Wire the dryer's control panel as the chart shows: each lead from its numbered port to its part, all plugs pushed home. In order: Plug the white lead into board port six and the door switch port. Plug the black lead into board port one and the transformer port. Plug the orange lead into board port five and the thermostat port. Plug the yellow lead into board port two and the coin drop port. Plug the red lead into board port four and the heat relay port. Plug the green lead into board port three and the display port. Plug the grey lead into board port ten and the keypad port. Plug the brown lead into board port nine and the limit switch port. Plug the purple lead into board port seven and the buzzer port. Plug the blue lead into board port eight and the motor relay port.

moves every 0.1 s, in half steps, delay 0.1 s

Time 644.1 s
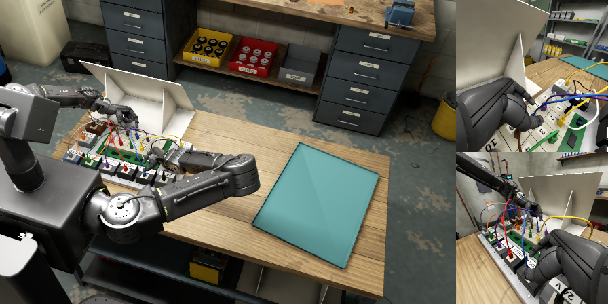C548 R441770475434575492487499599013t512521604i513558606m505537562r492533556l482533550e518701410 L420775526549568445429496430013t512479604i512442605m506464562r491466555l482467550e345710482

R506416479500502500500 L486418481
R512416477500504500500 L483418480
R519418473501506502500 L478420477
R526420471501508502500e496412455 L476422476503502501500
R532424467499510503500e512452431 L469426476
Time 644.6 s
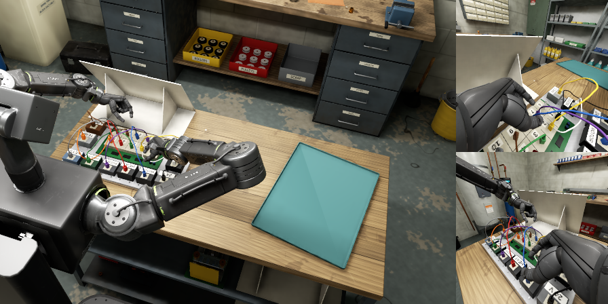C548 R444753471434575494489498599013t512521604i513558606m505537562r492533556l482533550e518685404 L417759523549569447429496430013t512479604i512442605m506464562r491466555l482467550e336696481

R535428464499512503500e527496412 L465428475504500501500
R536432461499512504500e535532399 L463428474504500501500
R542436462499514504500e536556393 L463428474505500503500
R551442463499514504500e529568392 L461430475
R558450465499514504500e520572397 L459432477503502503500
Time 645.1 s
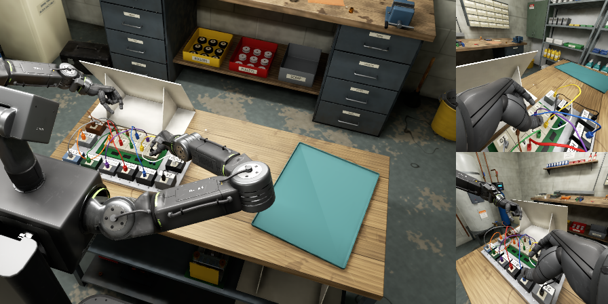C548 R452739465432573500498499600013t512521604i513558606m505537562r492533556l482533550e523683386 L410745519549571449429498429013t512479604i512442605m506464562r491466555l482467550e327684477

R567458466499514504500e511568402 L456434480505502503500
R573462467499516504500e502562405 L453436483508502504500
R574466469501514502500 L450440488508502504500
R566470471501512502500 L453448492508502504500
R553476475501510502500 L461458495508500504500
